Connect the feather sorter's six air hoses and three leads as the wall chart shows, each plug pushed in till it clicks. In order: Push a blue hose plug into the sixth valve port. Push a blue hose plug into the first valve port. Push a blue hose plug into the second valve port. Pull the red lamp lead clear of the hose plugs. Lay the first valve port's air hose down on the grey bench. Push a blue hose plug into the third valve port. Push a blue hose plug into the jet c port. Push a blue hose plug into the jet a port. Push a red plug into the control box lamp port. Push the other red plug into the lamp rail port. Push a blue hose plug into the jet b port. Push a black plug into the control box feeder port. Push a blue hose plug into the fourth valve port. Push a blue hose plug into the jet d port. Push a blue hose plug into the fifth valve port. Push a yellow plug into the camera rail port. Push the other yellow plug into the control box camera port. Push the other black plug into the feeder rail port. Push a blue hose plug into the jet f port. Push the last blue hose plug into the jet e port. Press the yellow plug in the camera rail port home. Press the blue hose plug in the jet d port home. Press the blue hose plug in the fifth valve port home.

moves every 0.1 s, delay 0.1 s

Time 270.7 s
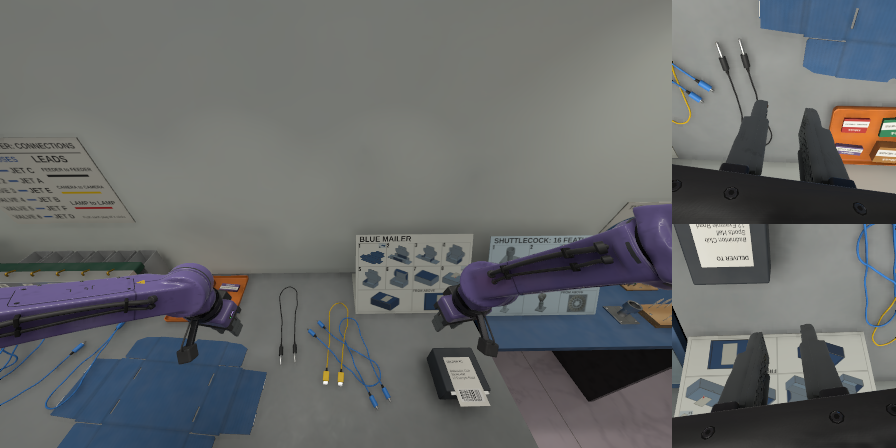C538 R572640319496599516402500480030e580516262 L437639314504599515401501516030e381548252 E500538

R501499498 L501499499
hold
hold
hold
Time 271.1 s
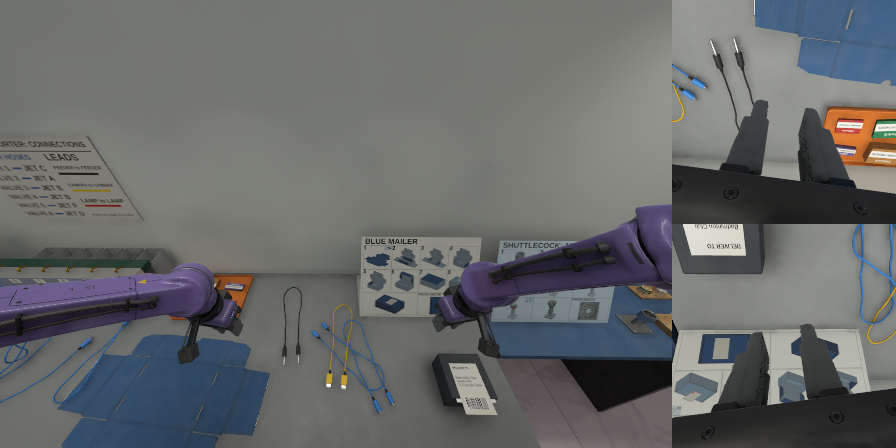C538 R572639319496599516402500480030e580516262 L437639315504599515401501516030e381548253 E500538

hold
hold
hold
hold
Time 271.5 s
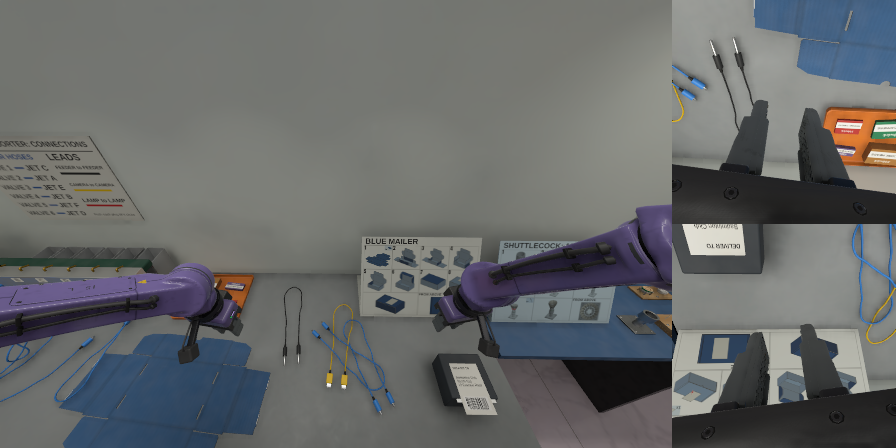C538 R572639319496599516402499480030e580516262 L437639315504599515401501516030e381548253 E500538

R499500500 B500500500
R492503501501498500500
R482506502501496500500
R471509504502494501500
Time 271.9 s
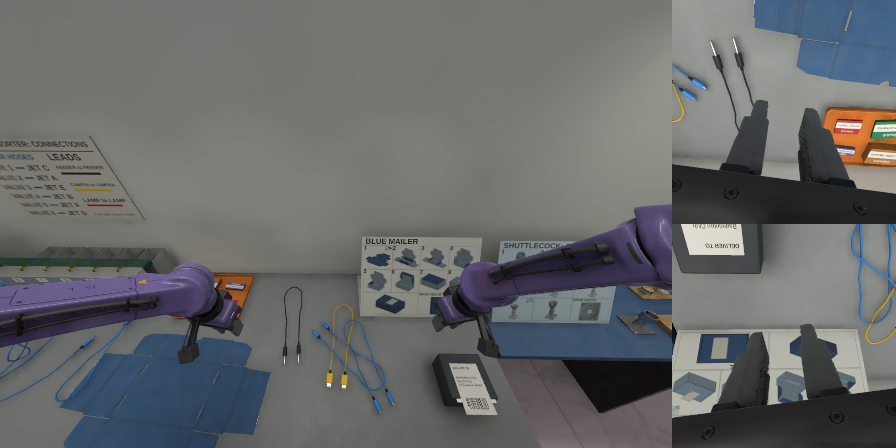C538 R571640319496599516402499480030e579516263 L437639315504599515401501516030e381548253 E500538

R461511507503492501500
R454516510504490502500
R450520512504488502500
R449523513504488502500
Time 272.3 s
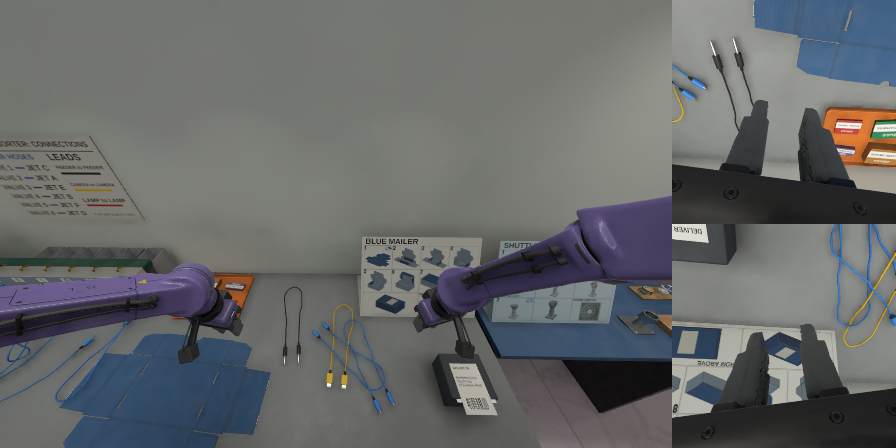C538 R558644321494598519404500470030e572518268 L437639315504599515401501516030e381548253 E500538

R449525514504488502500
R451526515504489502500
R452527516504489502500
R453528516504490502500
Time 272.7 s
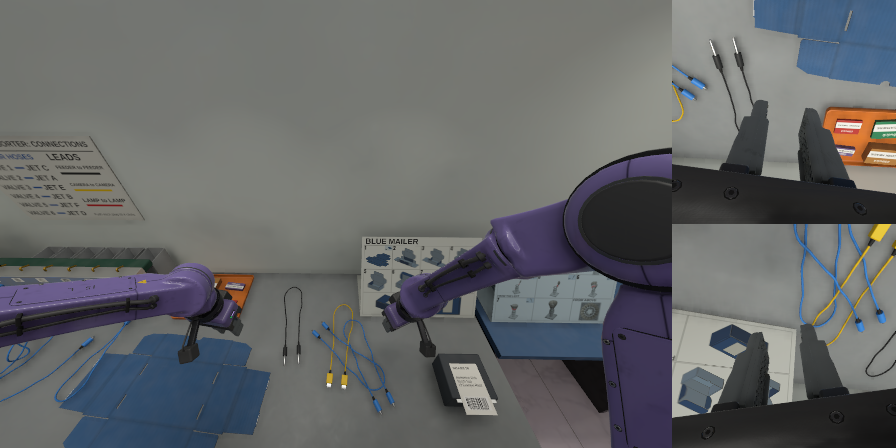C538 R540653326489597522410499457030e561525278 L437639315504599515401501516030e381548253 E500538

R452530515504490502500
R453531516504490502500
R454531518503490502500
R456532520503490502500
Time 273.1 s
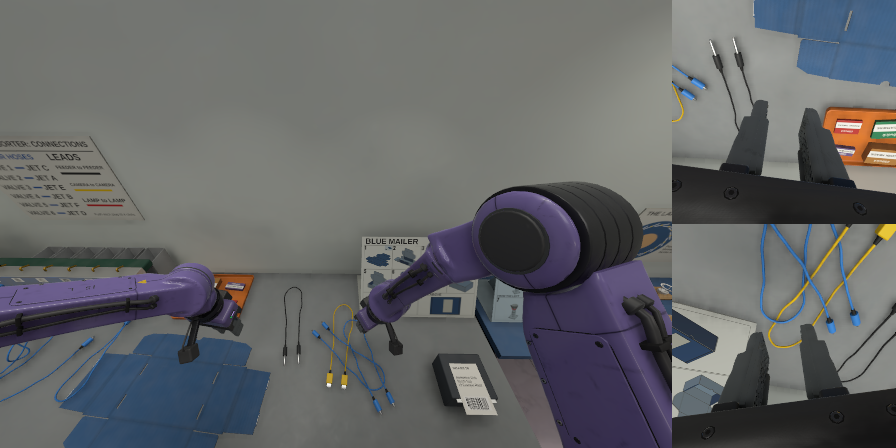C538 R522664332484596524416500445030e549536286 L437639315504599515401501516030e381548253 E500538

R457533520503491503503
R460537520504491502500
R462538520503492502495
R469536519503493502500
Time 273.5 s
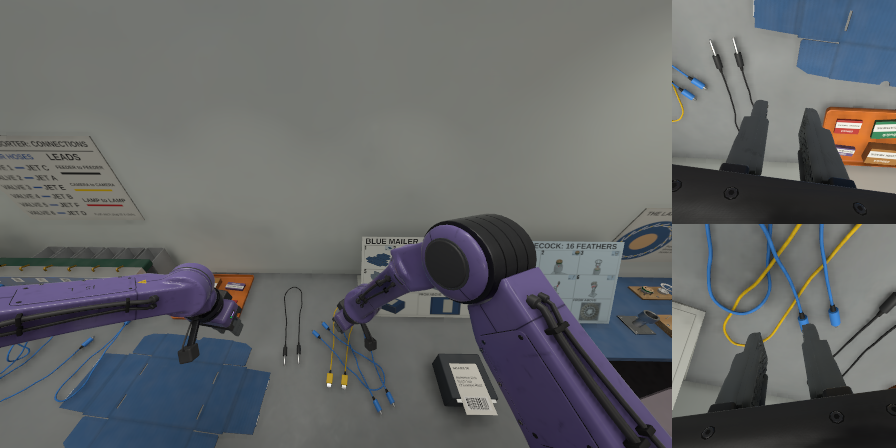C538 R506676339478594525423499436033e541551292 L437639315504599515401501516030e381548253 E500538

R476530517502495502500
R483524513502496501500
R488518509502497501500
R493510505
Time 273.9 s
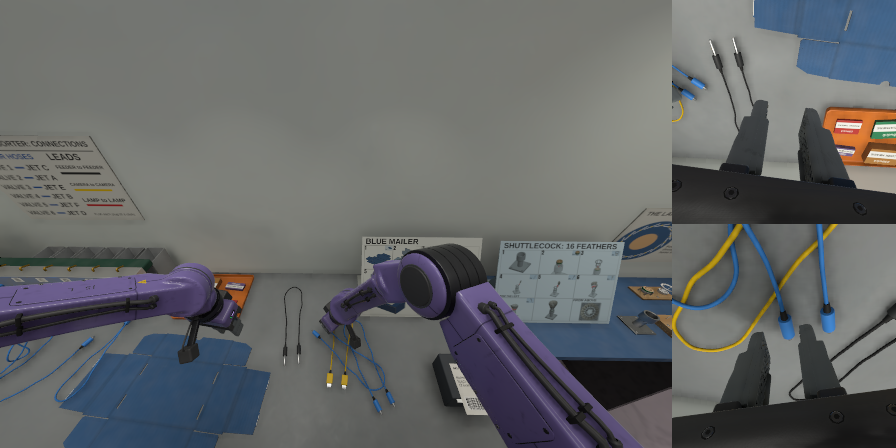C538 R496688344475593525428499430028e538566295 L437639315504599515401501516030e381548253 E500538

R498504503501500501503
R500500501500500500500
hold
hold
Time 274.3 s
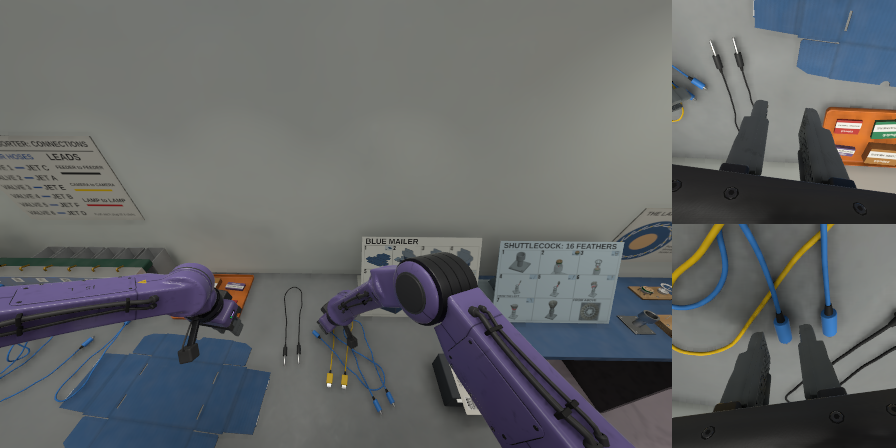C538 R494691346474593526429499429028e538569296 L437639315504599515401501516030e381548253 E500538

R500500500500500500503
R500500500500500500497
hold
hold
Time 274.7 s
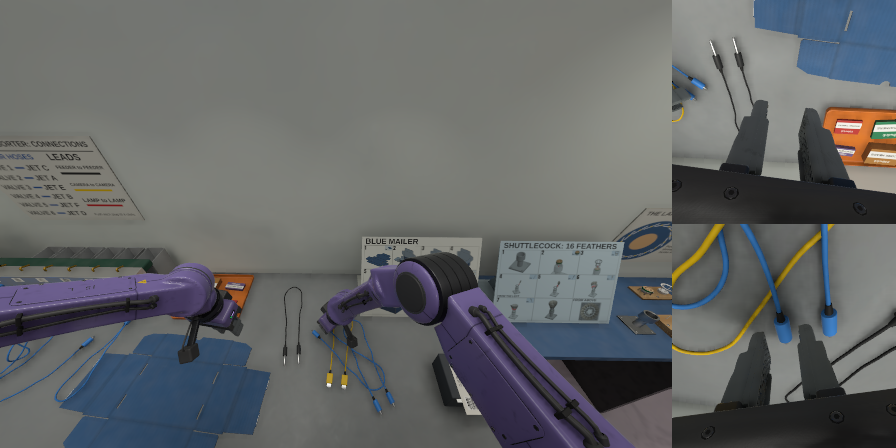C538 R494691346474593525429499429027e538569296 L437639315504599515401501516030e381548253 E500538

hold
R500502500500500500493
R500504501
R499507501
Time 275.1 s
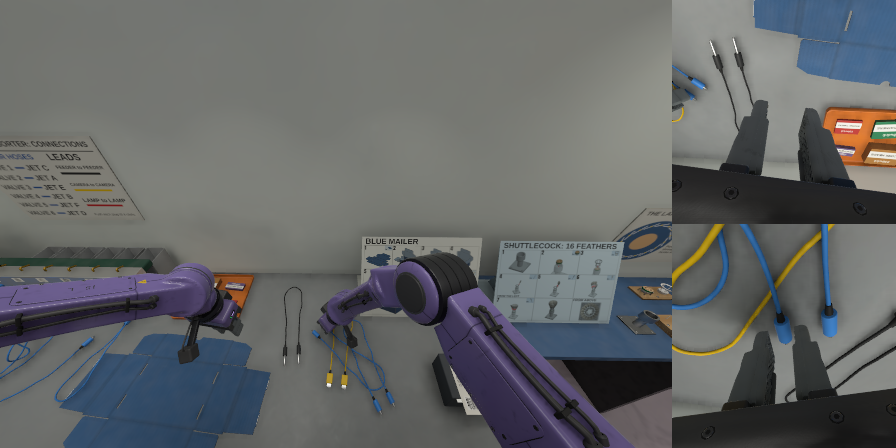C538 R494691346474593525429499429020e538570296 L437639315504599515401501516030e381548253 E500538

R499509501501501500500
R499510500
R499509501
R499507502
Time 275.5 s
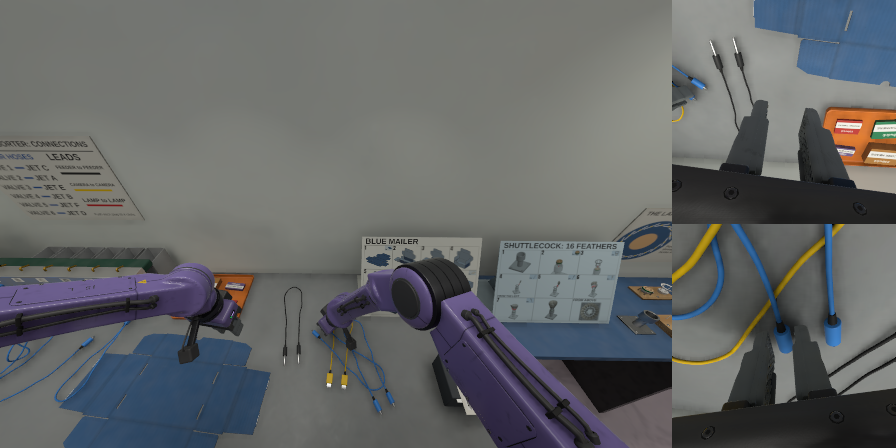C538 R494694346474593526429500430020e537572296 L437639315504599515401501516030e381548253 E500538

R499506501
hold
R500501500
hold
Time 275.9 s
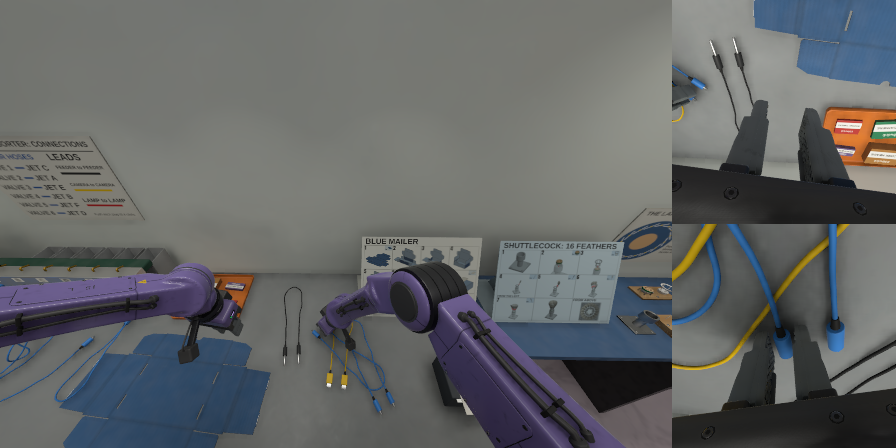C538 R493696347474593526429500430020e536575296 L437639315504599515401501516030e381548253 E500538

R500501500500500500480
hold
hold
hold
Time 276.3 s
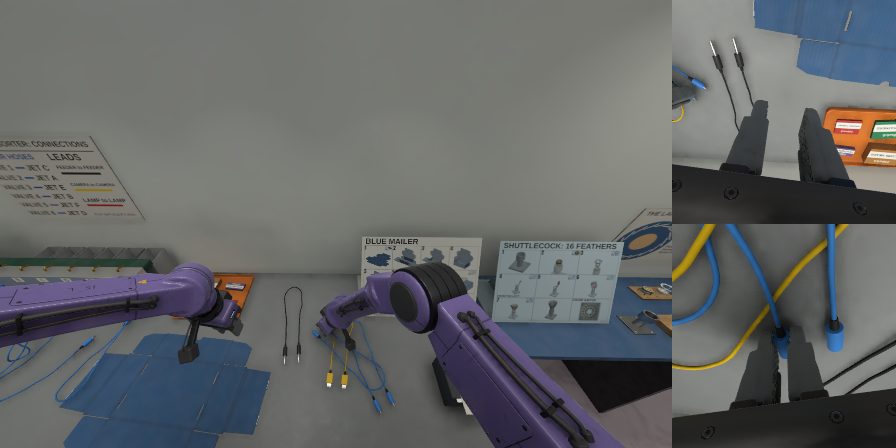C538 R493696347474593526429500430013e536575296 L437639315504599515401501516030e381548253 E500538

hold
hold
R501498500 L500501501500503500500
R502495499 L501502503501506500500
R504489497 L501504504501511500500
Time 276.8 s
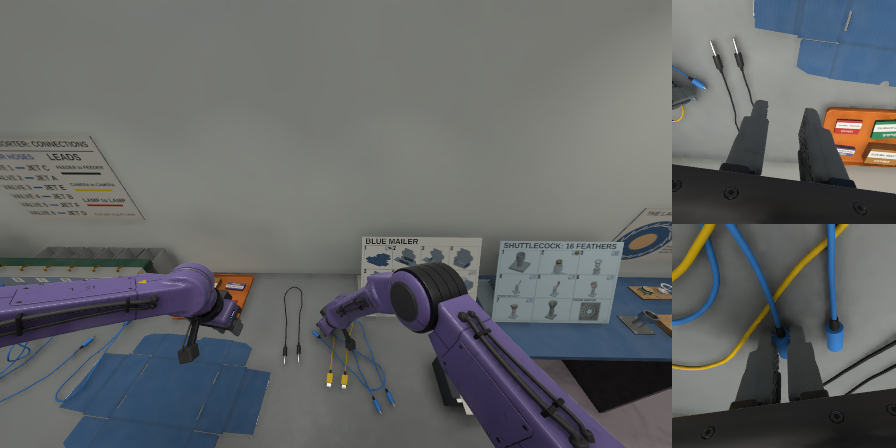C538 R493696347474593526429500430013e537575296 L437639315504599515401501517030e381548253 E500538

R505485495499500500500 L501504505501515500500
R507482493 L501505505502518500500
R507480493499500499500 L502506506502520499500
R508479493499500499500 L503508507502521499500
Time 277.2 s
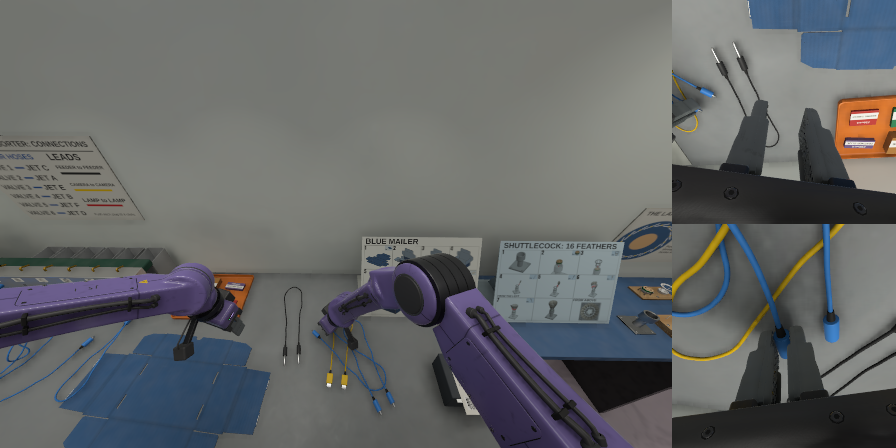C538 R495691345474593526429500430013e538569296 L437641316506599515406501534030e380550254 E500538

R509479493 L503508507502521499500e496514503
R509480492498500499500 L503508507502521499500
R508480492 L503507506502521499500
R508479492 L503507506501521499500
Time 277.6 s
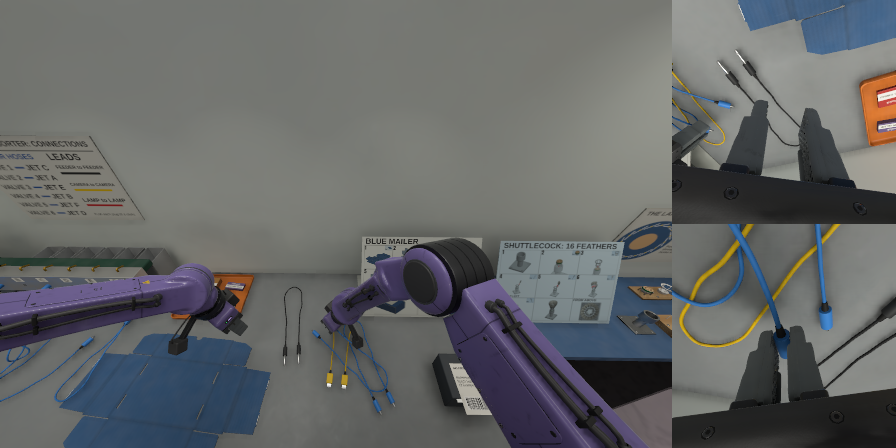C538 R498683342475594525429500430013e539560295 L438644319512598515418501558030e379555255 E500538

R508479493499500499500 L504508505501521499500
R509480493 L504509505501520499500
R509480492498500499500 L505509505502521499500
R510480492498501499500 L505509505501521498500
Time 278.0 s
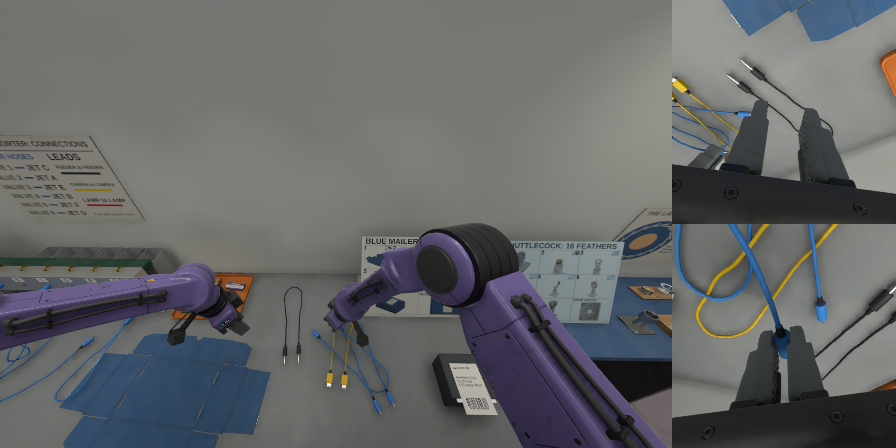C538 R501676340476594524429500430013e541552293 L440647321517598513436501577030e379557257 E500538

R510480492498501498500 L506509504501521498500
R510481492 L506509504501521499500
R511481491498501499500 L506509504501521499500e502509510
R511481491498502499500 L505510503501521499500
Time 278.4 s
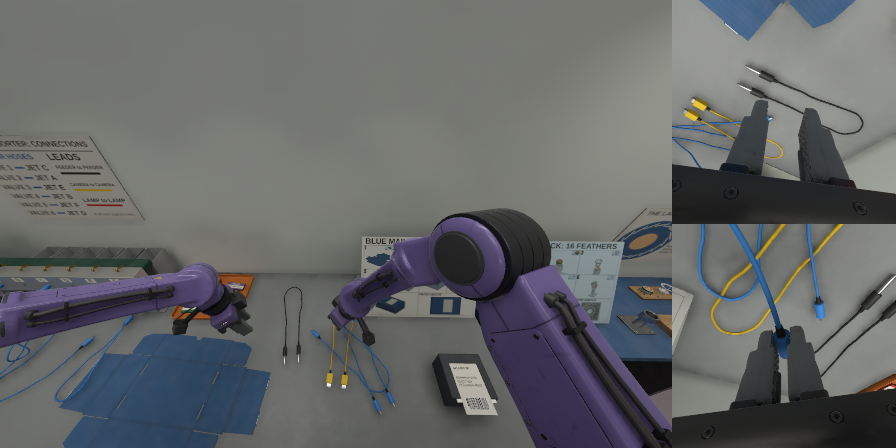C538 R505668337478595522428500431013e544545290 L441650322521597509459501591030e380559260 E500538

R512481492498502499500 L505511503501521499500
R511481492499502498500 L505511502501521499500
R511480492499502498500 L507510501500521498500
R511480491498502498500 L507510501500520498500
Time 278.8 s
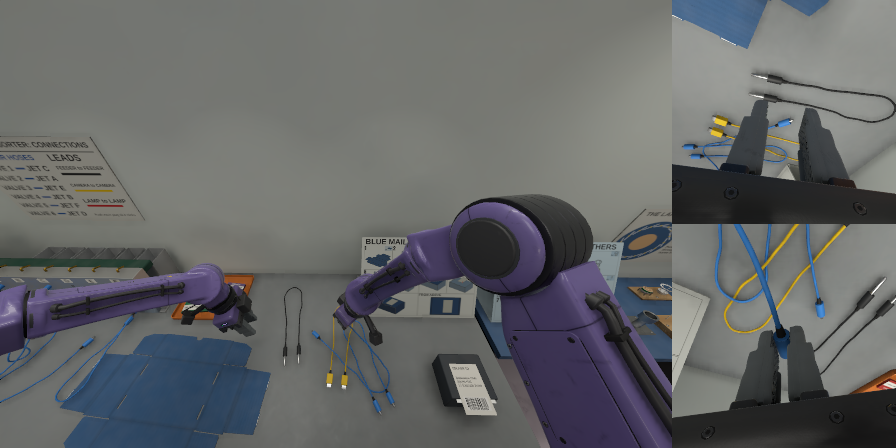C538 R509662334480596521426499432013e547538287 L443655323524597503485500599030e381563264 E500538

R511480491498502499500 L508511501500520499500
R511481492498503499500 L508512502500521499500
R511481492498503499500 L509512502500521499500
R510481493498503498500 L509512501500521498500
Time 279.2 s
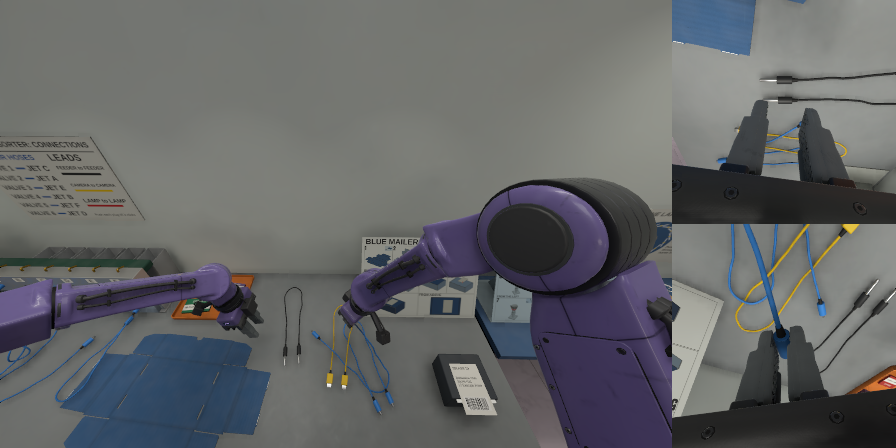C538 R513654331482596520424500435013e550531282 L446659324525597496512501599030e384565270 E500538

R510480493498503498500 L509512501500521498500e509512513
R510480493498503498500 L510513501499521498500
R510480493498503498500 L510513502499521499500
R509479494497503499500 L510513502499521499500
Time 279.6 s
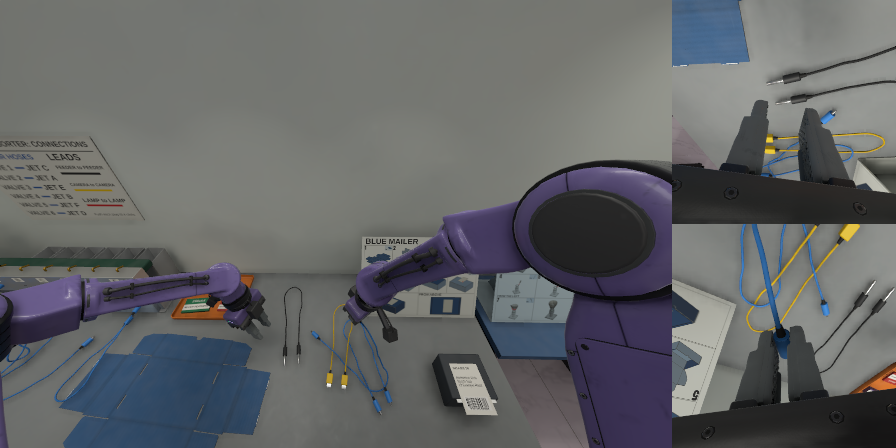C538 R517647328485597519422500438013e554525277 L449663324526596489538501593030e388569275 E500538

R508479494497503499500 L510514502500521499500
R507479495497503499500 L510515501500520498500
R507478495498503498500 L509515501499520498500
R507478496498503498500e511489488 L508515501499520499500
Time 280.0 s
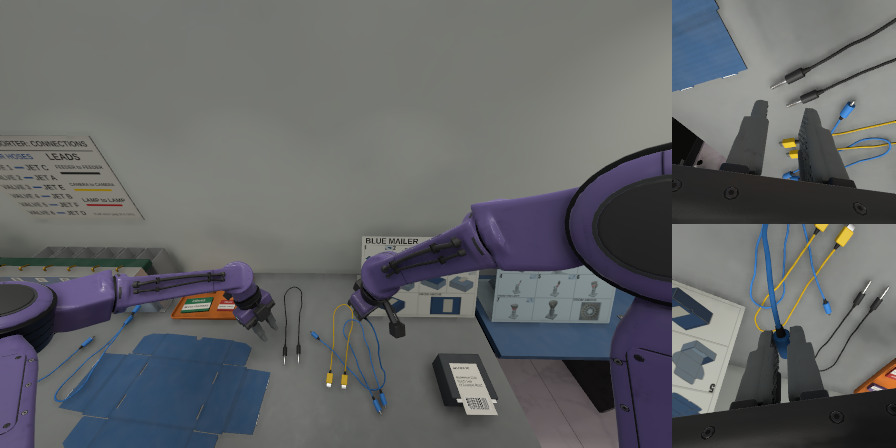C538 R520639326487598516419499441013e557521272 L453668325523595481561501579030e393572281 E500538

R508478496498503498500 L508516501499521499500
R508478497497504499500 L508517502499521499500e516517513
R507478497497504499500 L508518501499521499500
R506478497497504498500 L507518501499521499500
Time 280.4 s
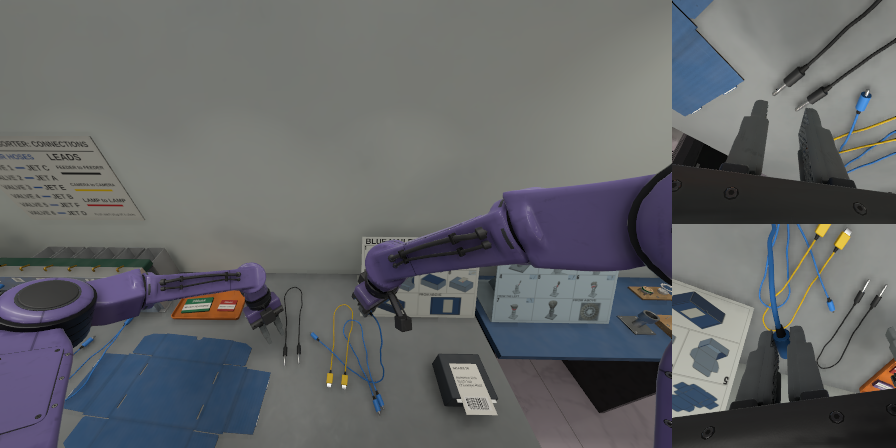C538 R523631324490598514417500444013e561517267 L456674326519595474580501560030e399578286 E500538

R505477498497504498500 L506519499499521499500
R505477498497505498500 L506520499499521499500
R506478498497505498500 L506522498499520499503
R506480497498504498500 L506521499499518499500
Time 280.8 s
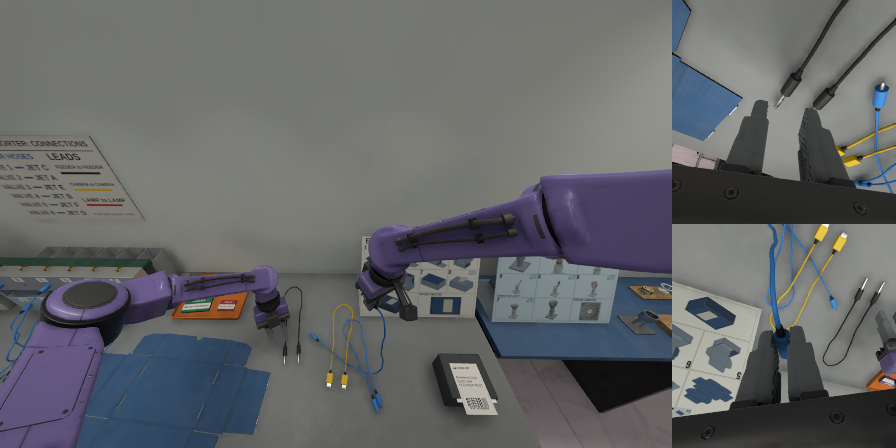C538 R525622324492599511414499449013e564514263 L458681326512594468593501537030e406584291 E500538

R505483497498503499500 L504519498499515500500
R503487498498503499500 L503515499500512500496
R502491499 L501511499500508500500
L501507499500505500500
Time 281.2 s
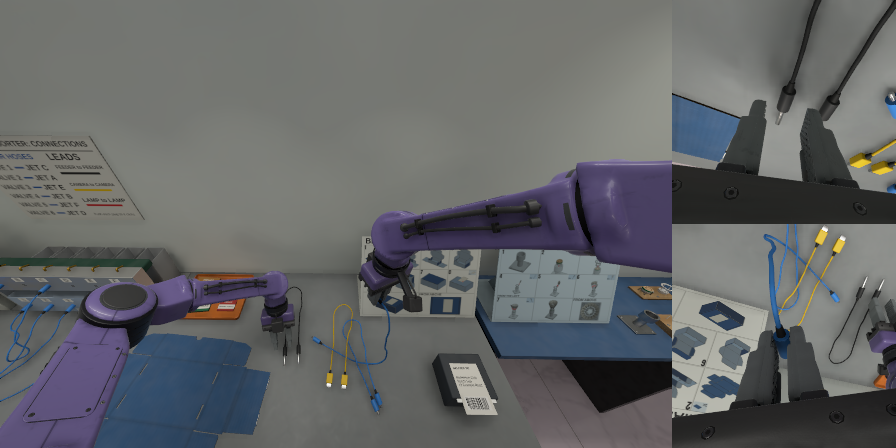C538 R527616323495599509412500453013e565513259 L459688325506593464599500517029e412589293 E500538

R500498500
hold
hold
hold
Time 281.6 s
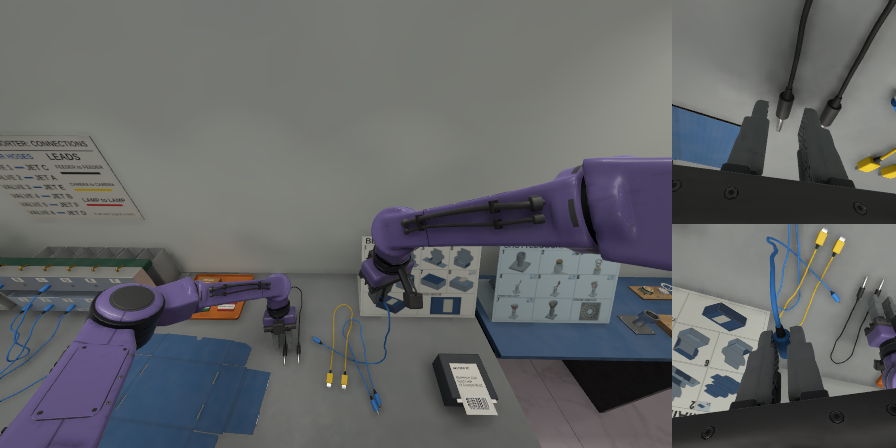C538 R527615322495600508411500454013e565512258 L460690325504593464599500512029e413590294 E500538

hold
R499495499500501500500
R499490499500502500500
R499483499499503500500
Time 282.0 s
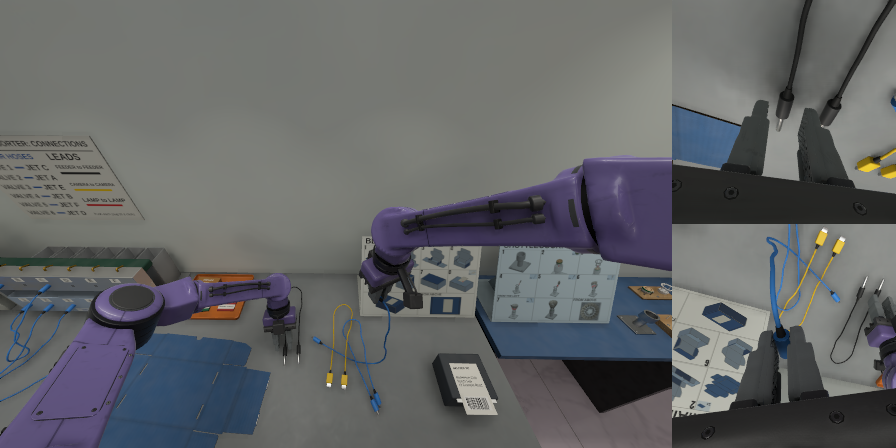C538 R527614322495600508411500454013e565512258 L460690325504593464599500512029e413590294 E500538

R499478499499504500500
R499473499499504500500
R499471499499504499500
R499469499498504499500
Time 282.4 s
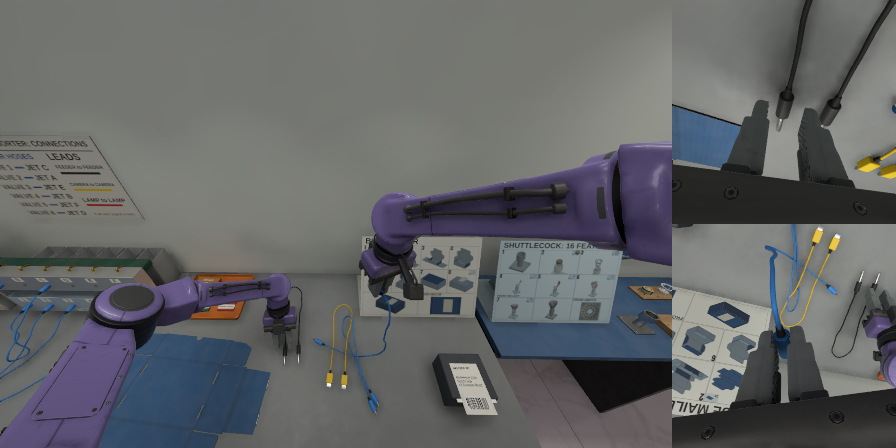C538 R527607322496600508409499458013e565511254 L460690325504593464599500513029e413590294 E500538

R499468499498505499500e507497493
R499468500499505500500e513498496
R499469500499504500500e516500499
R500469500499504500500e515501500
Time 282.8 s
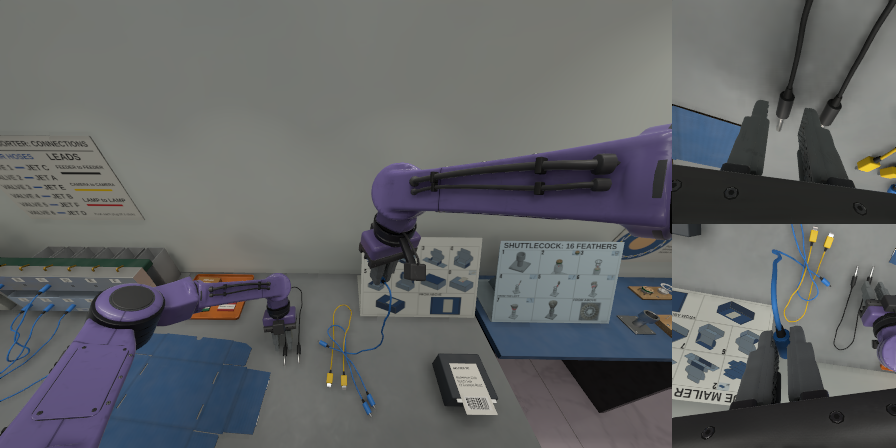C538 R526596322497600507407500463013e568510251 L460690325504593464599500513029e414590294 E500538

R501468500498503500500e515502501
R501467500499504499500e514502502
R501467500499503499500e513503503
R501467500499504499500e512503504
